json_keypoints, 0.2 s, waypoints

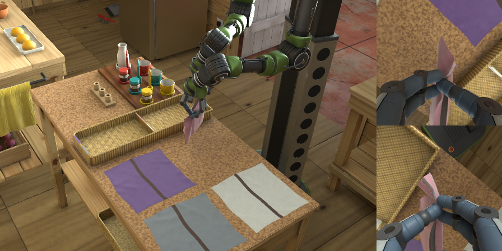R 411 110 188, -12 9 -99, -83 54 15, 0, tips 0 -5 142, 12 5 144, -12 4 144. L 506 234 187, 4 -3 -100, 77 -64 5, 0, tips 0 5 142, 12 -4 144, -12 -6 145. Base. Camera 1007 1490 1183, -28 -74 -61, -94 34 3
{"right": {"points": [425.2, 98.3, 306.2, 418.9, 104.2, 186.1, 402.4, 115.0, 189.2], "thumb": [0.0, -4.8, 142.1], "index": [11.5, 5.5, 144.3], "middle": [-11.5, 4.3, 144.0]}, "left": {"points": [500.9, 237.8, 307.2, 513.7, 227.8, 187.9, 498.3, 240.5, 186.9], "thumb": [0.0, 5.5, 142.0], "index": [11.5, -4.5, 144.3], "middle": [-11.5, -5.7, 144.5]}, "base": [0.0, 0.0, 0.000]}

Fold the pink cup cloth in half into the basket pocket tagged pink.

{"right": {"points": [419.9, 76.2, 306.2, 412.3, 87.5, 186.5, 398.9, 101.8, 190.4], "thumb": [0.0, 8.1, 135.1], "index": [11.5, -5.6, 139.2], "middle": [-11.5, -5.8, 139.1]}, "left": {"points": [522.7, 200.5, 307.8, 533.7, 185.7, 188.8, 521.8, 201.7, 187.4], "thumb": [0.0, -6.5, 135.4], "index": [11.5, 5.6, 139.1], "middle": [-11.5, 4.9, 140.0]}, "base": [0.2, -0.4, 0.000]}
